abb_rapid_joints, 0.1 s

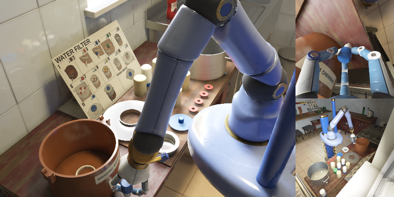R joints -72 35 -1 127 -61 18 -1, 251 348 82, 30 5 -95, -62 77 -16, 40, tips 0 -29 147, 24 14 147, -24 14 147. Torso joints 584. Base. Camera -144 671 805, 54 -57 -62, -73 -68 -1
MoveAbsJ [-71.6,35.0,-0.6,127.5,-60.5,17.8,-0.6], vmax, fine, tool0;
g_MoveTo 40.5;
Set_thumb [0.0,-28.6,146.9];
Set_index [24.5,14.3,146.7];
Set_middle [-24.0,13.9,146.6];
Set_torso [584.1];
Set_base [0.0,0.0,0.0];

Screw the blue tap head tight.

MoveAbsJ [-72.7,34.2,-2.8,129.5,-66.8,13.8,-2.5], vmax, fine, tool0;
Set_thumb [0.0,-28.7,146.9];
Set_index [24.3,13.7,146.9];
Set_middle [-23.8,13.7,146.6];
Set_base [0.0,0.1,0.0];
